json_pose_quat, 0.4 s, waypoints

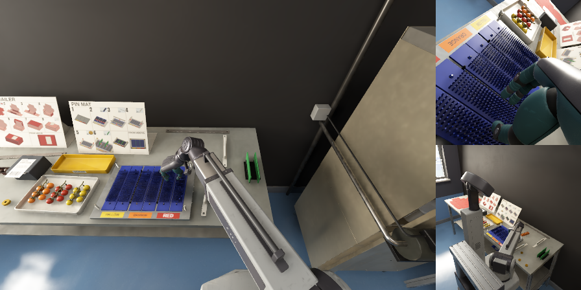R 520 393 111, 2 0 -100, 0 100 0, 34, tips 15 23 122, 23 72 123, 6 73 123, -9 31 78, -18 32 70. Base. Head 1 46. Camera 35 173 832, 70 2 -72, 3 -100 0
{"arm": {"position": [0.520, 0.393, 0.111], "rotation": [0.010, -0.002, 1.000, 0.002], "gripper": 0.034, "thumb": [0.015, 0.023, 0.122], "index": [0.023, 0.072, 0.123], "middle": [0.006, 0.073, 0.123], "ring": [-0.009, 0.031, 0.078], "little": [-0.018, 0.032, 0.070]}, "base": [0.000, 0.000, 0.000], "head": [0.025, 0.800]}

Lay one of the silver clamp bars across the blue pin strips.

{"arm": {"middle": [0.007, 0.073, 0.123], "little": [-0.017, 0.032, 0.071]}, "base": [-0.004, 0.047, 0.000], "head": [0.027, 0.800]}
